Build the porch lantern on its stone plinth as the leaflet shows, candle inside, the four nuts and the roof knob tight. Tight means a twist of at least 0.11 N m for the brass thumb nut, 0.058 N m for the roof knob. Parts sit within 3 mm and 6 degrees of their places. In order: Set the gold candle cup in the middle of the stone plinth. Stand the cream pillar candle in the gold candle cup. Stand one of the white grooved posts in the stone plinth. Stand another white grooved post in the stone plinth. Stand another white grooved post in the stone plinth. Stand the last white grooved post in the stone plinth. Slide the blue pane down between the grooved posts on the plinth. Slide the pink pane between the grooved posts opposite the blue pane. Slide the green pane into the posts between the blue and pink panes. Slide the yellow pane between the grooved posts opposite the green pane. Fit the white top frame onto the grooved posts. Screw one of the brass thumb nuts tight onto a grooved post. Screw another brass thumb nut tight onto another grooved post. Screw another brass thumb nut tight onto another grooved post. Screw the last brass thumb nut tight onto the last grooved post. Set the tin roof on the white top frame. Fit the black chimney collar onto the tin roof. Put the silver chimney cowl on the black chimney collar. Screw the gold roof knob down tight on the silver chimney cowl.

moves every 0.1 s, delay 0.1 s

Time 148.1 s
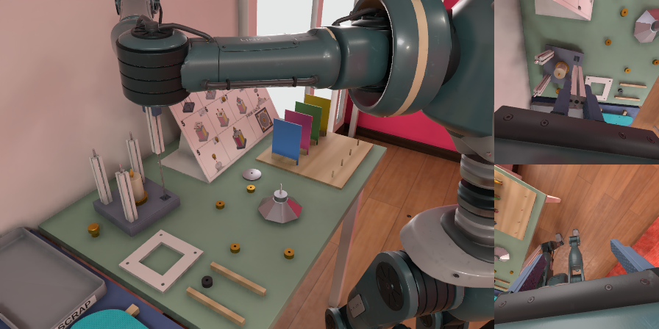C534 R645560476500600500599500515110e711538459 L450590434500600500577500437019e472540363

L500504500
L500504500
L500504500
L500505500
L501505500
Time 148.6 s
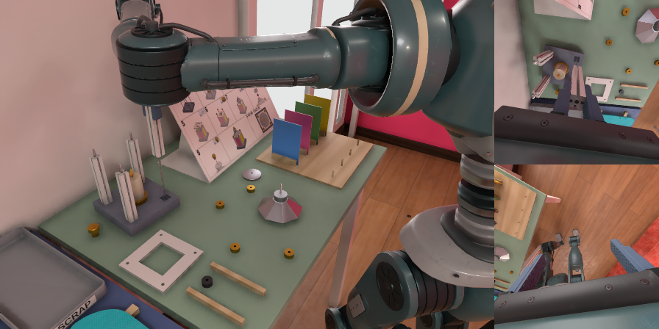C534 R646560476500600500599500515110e711538459 L450593434500600500577500437019e472540363

L501504500
L500504500
L500504500
L500504500
L500505500
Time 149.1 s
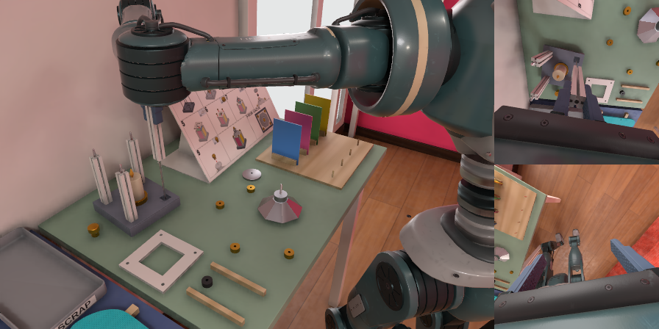C534 R645560476500600500599500515110e711538459 L450595434500600500577500437019e472539363

L500505500
L500505500
L500505500
L500505500
L500505500
